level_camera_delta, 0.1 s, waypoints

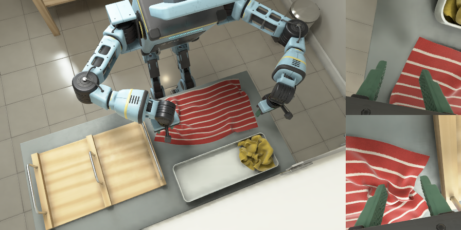R 9 1115 352, 0 100 0, -94 0 -35, 51. L 469 1125 444, 0 100 0, -92 0 -40, 50. Base. Camera 1205, 4 94 35, 100 -4 0

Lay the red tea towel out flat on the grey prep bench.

R499501500499500500500 L498500498 B500500500
